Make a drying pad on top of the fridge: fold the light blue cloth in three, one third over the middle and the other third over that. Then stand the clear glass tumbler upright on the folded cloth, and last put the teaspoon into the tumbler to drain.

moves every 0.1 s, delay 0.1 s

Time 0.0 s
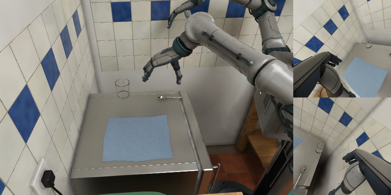C539 R538596512500600500405500533093t515490622i521603619m504605623r487605619l472601598e641579524 L512603407500600499594500467093t515510622i521397619m504395623r487394619l472398598e577566322

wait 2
R499500500502500501500
R497500501504499502500
R496499501507498503500
R494498501510498504500
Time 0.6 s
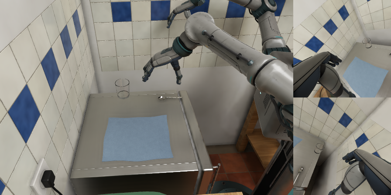C539 R537596513497600506405495531093t515490622i521603619m504605623r487605619l472601598e641579524 L512603407500600499594500467093t515510622i521397619m504395623r487394619l472398598e577566322

R492496501513497505500
R490495500515497507500e498500500
R484494500514499510500
R478494500512502513500
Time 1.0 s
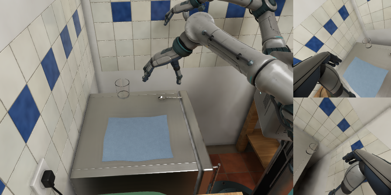C539 R531594514486596526406479526093t515490622i521603619m504605623r487605619l472602598e640578524 L512603407500600499594500467093t515510622i521397619m504395623r487394619l472398598e577566322

R474492497511502515500
R471490492511500518500
R470489484511497520500
R470489476510493520500
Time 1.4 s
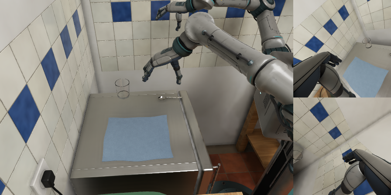C539 R520590512466585540413456522093t515490622i521603619m504605623r487605619l472602598e637576523 L512603407500600499594500467093t515510622i521397619m504395623r487394619l472398598e577566322

R471490468508489520500
R472492459505486520500
R474496450503483519500
R479501440502479517500e483499496
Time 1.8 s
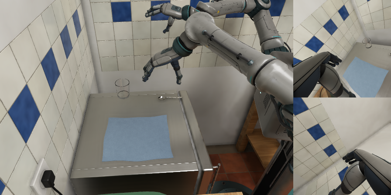C539 R507585496437567540428431502093t515490622i521603619m504605623r487605619l472602598e631575522 L512603407500600499594500467093t515510622i521397619m504395623r487394619l472398598e577566322

R485508431500474514500e483499496
R494515424499470509500e482501496
R503524418499467505500e481502496
R514533415499466501500e479504496
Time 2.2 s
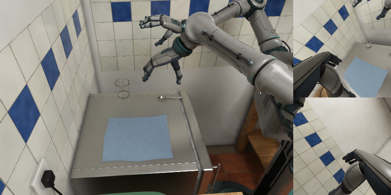C539 R501591459415553505448419472093t515490622i521603619m504605623r487605619l472602598e621575519 L512603407500600499594500467093t515510622i521397619m504395623r487394619l472398598e577567322

R524541416499465496500e479505496
R533545423498466491500e480506496
R531537444497471487500e486506498
R525526464496478484500e492504499
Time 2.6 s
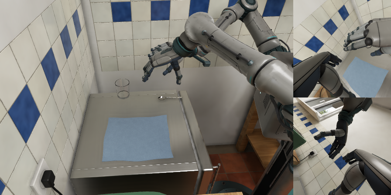C539 R512607428426560469457423453093t515490622i521603619m504605623r487605619l472602598e614576517 L512603407500600499594500467093t515510622i521397619m504395623r487394619l472398598e577567322

R521522478497483481500e495503500
R520524486500487479500e495503500
R517527492502491478500e495503500
R516529497504494478500e495503499
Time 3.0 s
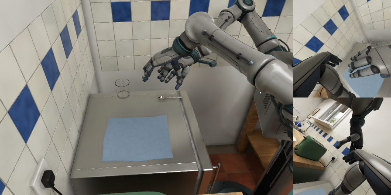C539 R523620418459578453447438442093t515490622i521603619m504605623r487605619l472602598e611577516 L512603407500600499594500467093t515510622i521397619m504395623r487394619l472398598e577566322

R513530502506498478500e495503499
R510529507508501479500e495502499
R507528512509505480500e495502499
R505527516510508482500e496501499
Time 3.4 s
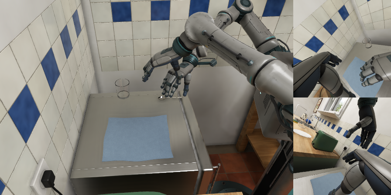C539 R528632420483590461433460437093t515490622i521603619m504605623r487605619l472602598e609578516 L512603407500600499594500467093t515510622i521397619m504395623r487394619l472398598e577567322

R501524519510511484500e496501498
R499521521510513486500e496501498
R497519522510514489500e496501498
R494516522510515491500e496500498
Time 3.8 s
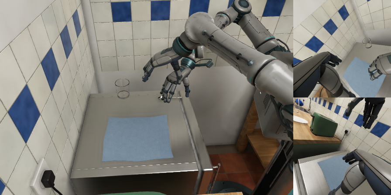C539 R529644431500598478415488448093t515490622i521603619m504605623r487605619l472602598e607579515 L512603407500600499594500467093t515510622i521397619m504395623r487394619l472398598e577566322

R492513523509516493500e496500497
R492510522508516495500e497500498
R492508522508515497500e497500498
R491505520507514499500e497500498
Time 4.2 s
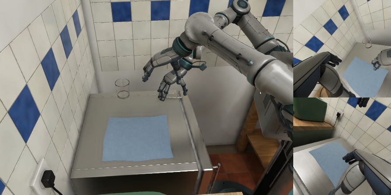C539 R526648440504599488406500467093t515490622i521603619m504605623r487605619l472602598e606579515 L512603407500600499594500467093t515510622i521397619m504395623r487394619l472398598e577567322

R491504519506514500500e497501499
R491502517506512501500e497501499
R492501515505510501500e498500499
R493500512504509502500e499500499
